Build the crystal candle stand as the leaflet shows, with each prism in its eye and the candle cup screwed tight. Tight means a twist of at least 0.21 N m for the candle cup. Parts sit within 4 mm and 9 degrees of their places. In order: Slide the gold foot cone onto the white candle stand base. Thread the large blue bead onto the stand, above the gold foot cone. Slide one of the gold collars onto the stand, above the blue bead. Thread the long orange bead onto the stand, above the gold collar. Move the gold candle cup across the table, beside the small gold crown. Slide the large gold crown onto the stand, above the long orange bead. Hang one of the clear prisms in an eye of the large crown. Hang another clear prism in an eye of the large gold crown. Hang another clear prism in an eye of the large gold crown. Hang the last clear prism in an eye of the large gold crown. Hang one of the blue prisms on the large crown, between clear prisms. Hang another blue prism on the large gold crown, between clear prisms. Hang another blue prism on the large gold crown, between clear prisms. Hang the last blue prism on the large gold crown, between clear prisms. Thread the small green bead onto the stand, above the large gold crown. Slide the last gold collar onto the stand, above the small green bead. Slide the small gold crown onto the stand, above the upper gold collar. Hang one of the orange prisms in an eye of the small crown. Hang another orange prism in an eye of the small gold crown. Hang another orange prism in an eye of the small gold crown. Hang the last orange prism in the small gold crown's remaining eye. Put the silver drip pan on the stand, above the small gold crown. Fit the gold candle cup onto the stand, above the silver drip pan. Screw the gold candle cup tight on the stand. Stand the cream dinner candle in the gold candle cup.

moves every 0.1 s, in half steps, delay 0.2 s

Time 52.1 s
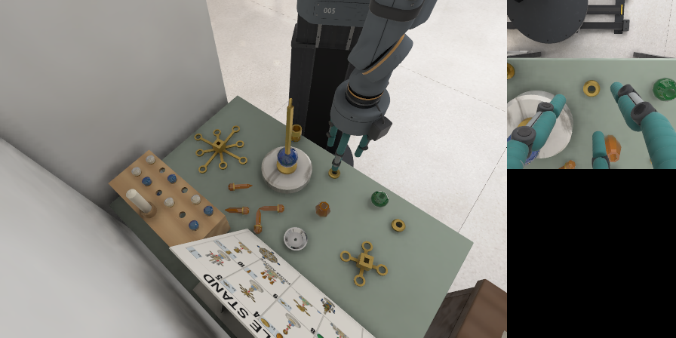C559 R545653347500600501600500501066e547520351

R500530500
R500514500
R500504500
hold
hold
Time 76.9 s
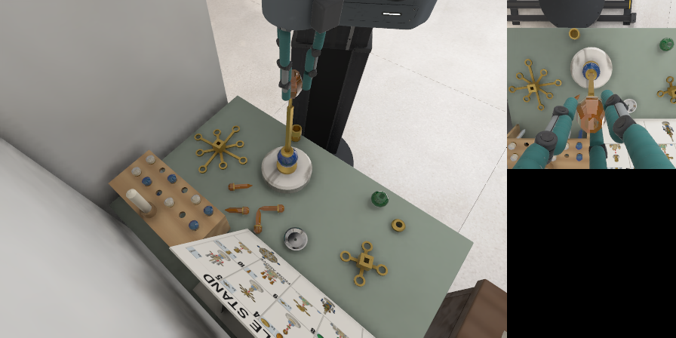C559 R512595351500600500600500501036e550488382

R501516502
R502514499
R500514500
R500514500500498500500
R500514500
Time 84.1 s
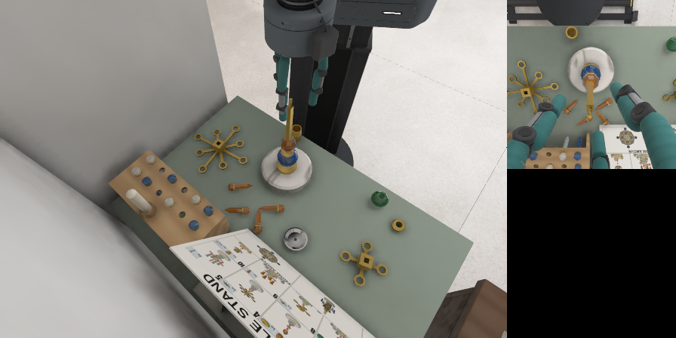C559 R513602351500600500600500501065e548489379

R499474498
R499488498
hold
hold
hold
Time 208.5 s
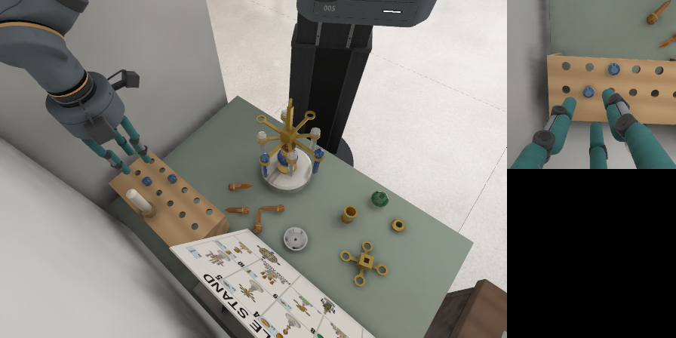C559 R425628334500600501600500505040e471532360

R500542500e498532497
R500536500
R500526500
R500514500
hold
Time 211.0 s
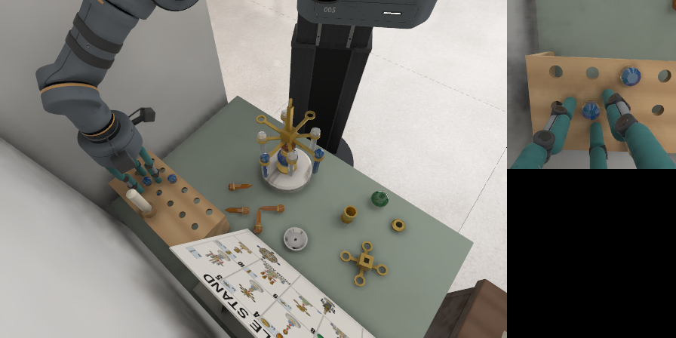C559 R424649333500600500600500505036e468546358

hold
hold
hold
R500500500500500500495
hold
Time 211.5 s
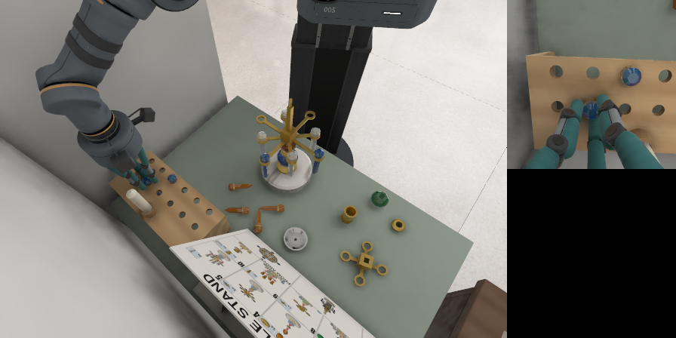C559 R424649333500600500600500505021e468546358

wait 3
R500490500
R500480500
R500472500
R502470499
R500468500
R500468500
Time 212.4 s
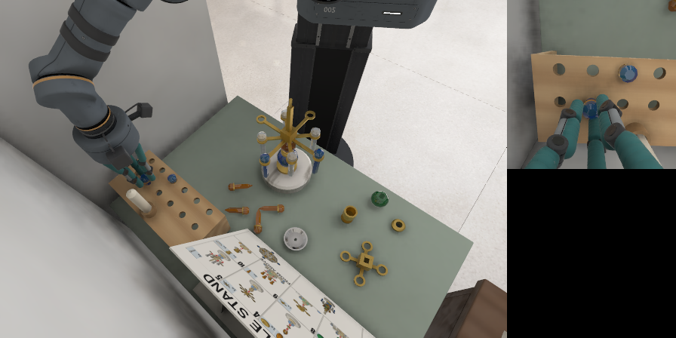C559 R424643333500600500600500505021e469542359

R500464500
R500464500
R501466502
R500468500
R502468499
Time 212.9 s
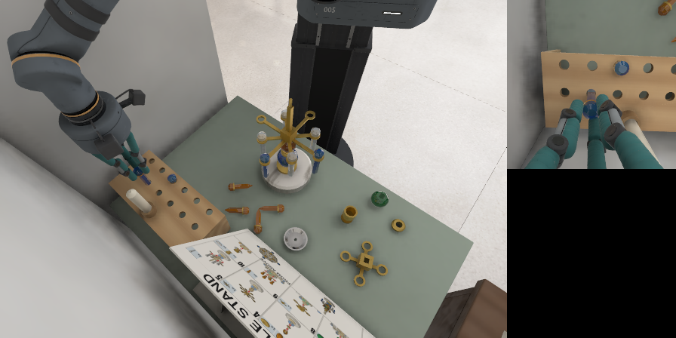C559 R424634333500600500600500505021e471535359

R501466497
R500466500
R500464500
R511456496
R524446490
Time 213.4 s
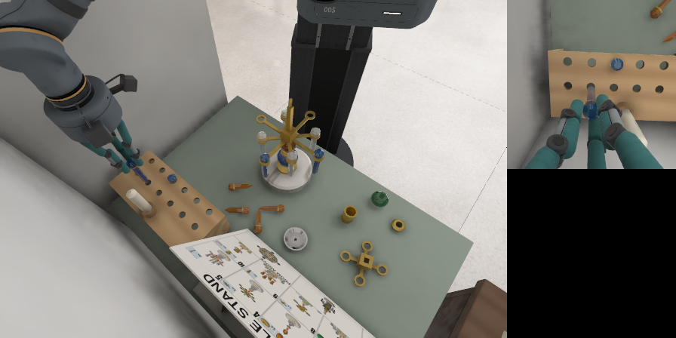C559 R424625333500600500600500505021e472530360

R534436487
R538432485
R541430487
R546434491502502499500
R558446508502506499500
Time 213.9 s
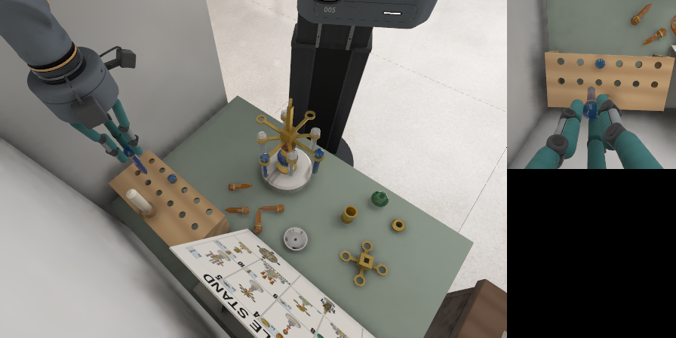C559 R432608330499600499600501505021e481518360

R573460525502508499500
R580476541501512497500
R583492551501514497500e575456525
R584500555502516499500
R585502557503516498500
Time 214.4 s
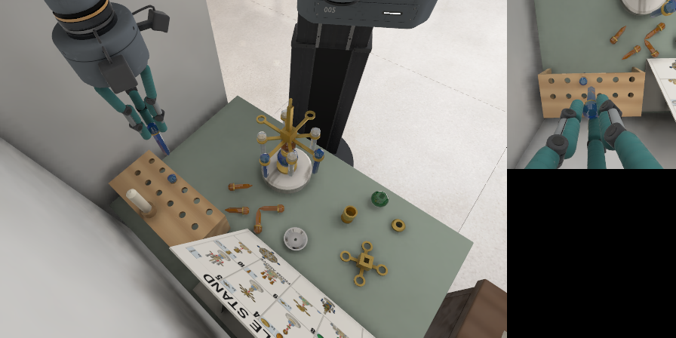C559 R451599337500600499600500496021e499503366

R585502557503514498500
R585502557503514498500
R584500555502516499500
R583500554502516499500
R583500554501514497500
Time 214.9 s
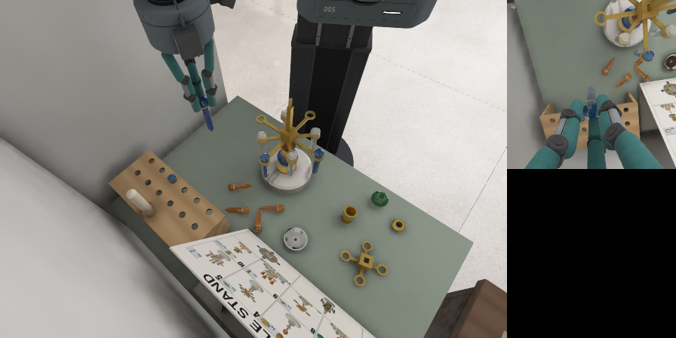C559 R474599352499600499598501482021e519493374

R583500554502514496500
R583500551503516498500
R585500545502516499500
R588502534502518499500
R587502521503518498500
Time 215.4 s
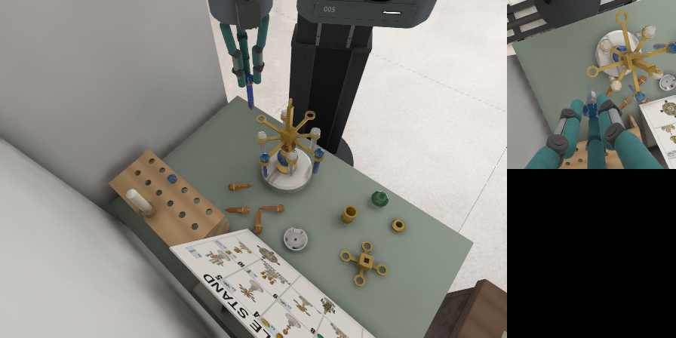C559 R496599365499600499595500469021e539487383

R584502509503518498500
R582500498501520497500e568502518
R581500492501520497500e565504520
R575502493502518499500e552502518
R552514493500512500500e529502511
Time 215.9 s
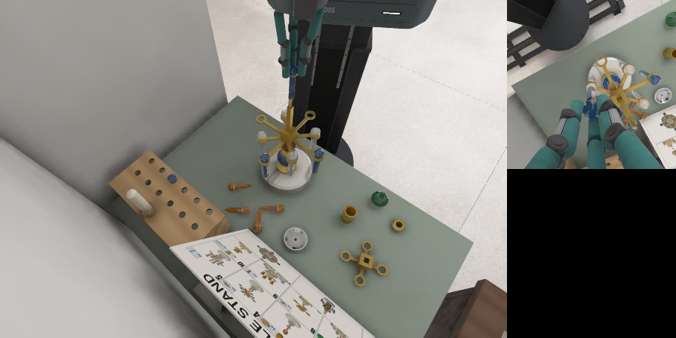C559 R519599367500600500588500452021e557486389

R525526495
R508526498499502498500
R503522501
R503520501
R500516500
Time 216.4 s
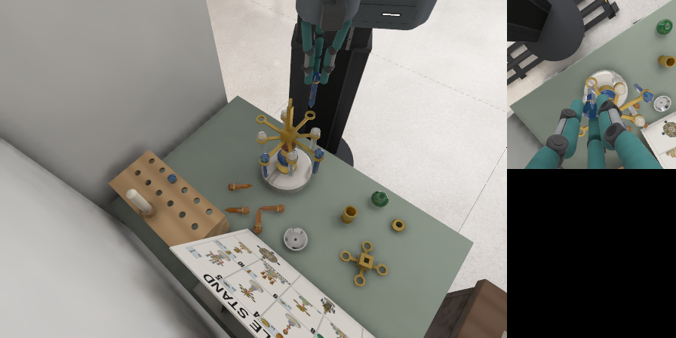C559 R526605366500600500585500447020e559487388

R499510498
hold
hold
hold
R501504502
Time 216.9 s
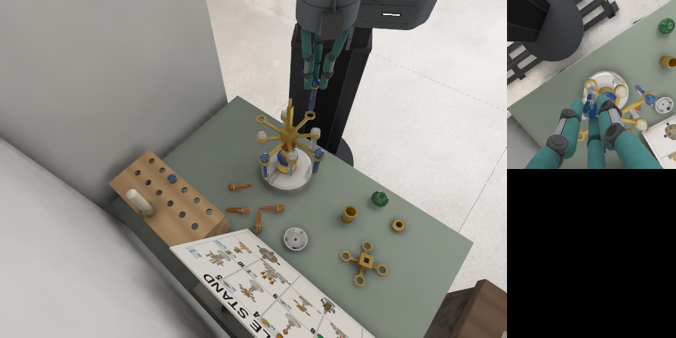C559 R526607366500600500585500447021e557487387

R501508502
R500512500
R500512500
R501512502e495508496
R501512502e496510498
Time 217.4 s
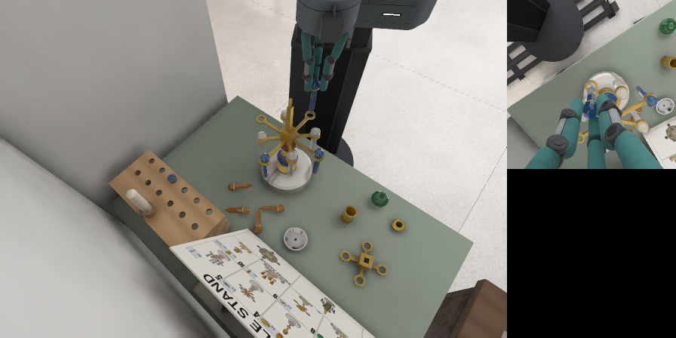C559 R526609366500600500585500447021e555488386

R500512500
R500512500
R500512500
R500512500
R500512500
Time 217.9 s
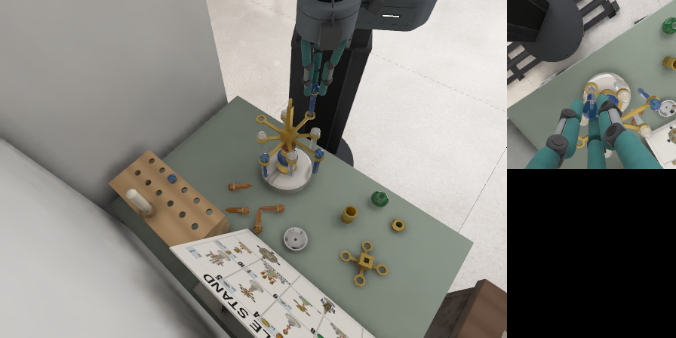C559 R526613367500600500585500447021e553490385

R500514500e498512504
R500514500e499516503
R501516502e495514499
R500518500e492512495
R497520499e490514494
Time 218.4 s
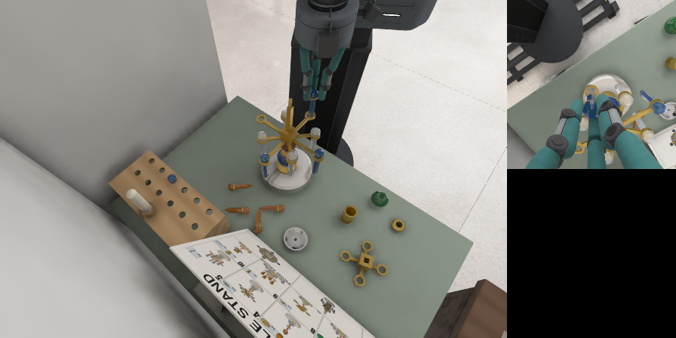C559 R527617367500600500585500447021e551492384

R497520499e487514494
R500520500e487514494
R501522502e490514494
R500522500e491516496
R500520500
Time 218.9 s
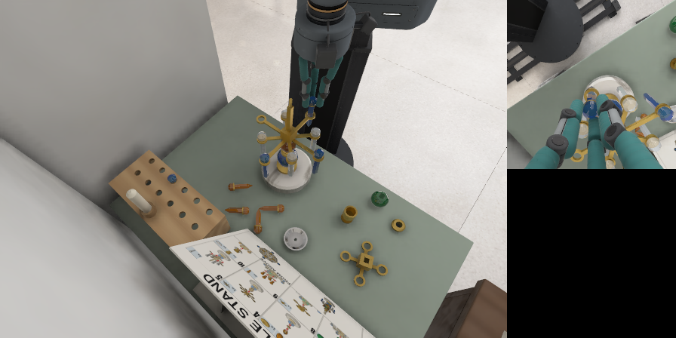C559 R526623367500600500585500447020e548496382

R501520502
R500522500
R502520499
R500516500
R500512500
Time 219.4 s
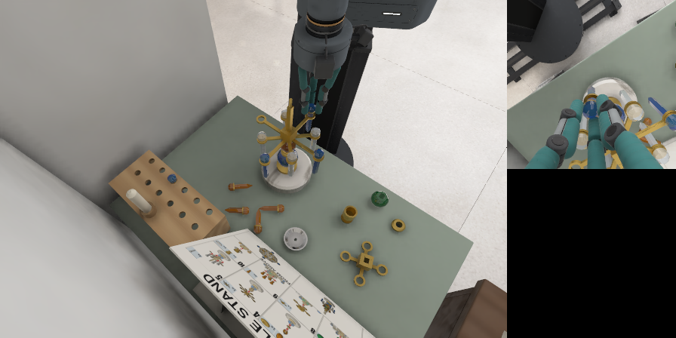C559 R526628367500600500585500447021e545500380

R500508500
R500508500
hold
hold
hold
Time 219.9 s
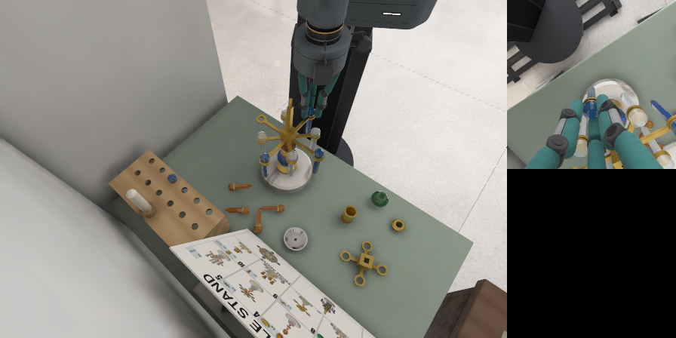C559 R526631367500600500585500447021e543502379

R500500500500500500519
hold
hold
hold
hold
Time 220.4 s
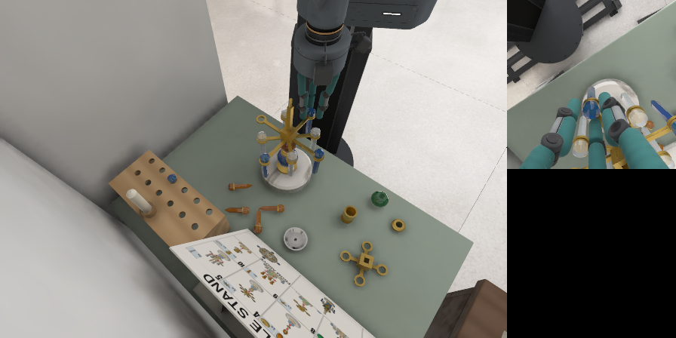C559 R526631367500600500585500447036e543502379

hold
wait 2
R500488500
R500476500
R501466502
R498458504
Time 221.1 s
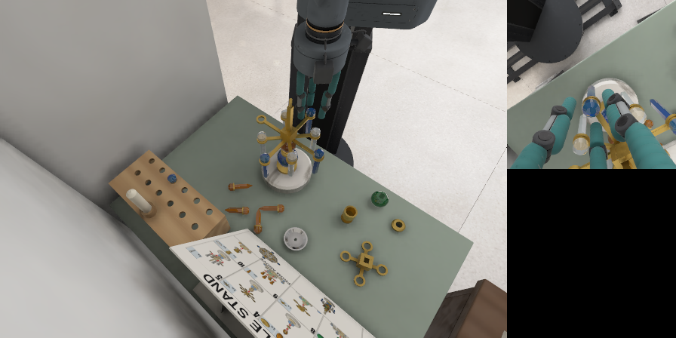C559 R526628367500600500585500447040e545500380

R484452509500498500500
R468454517502494499500
R443468529502490499500
R420484538500488500500
R407492539500486500500
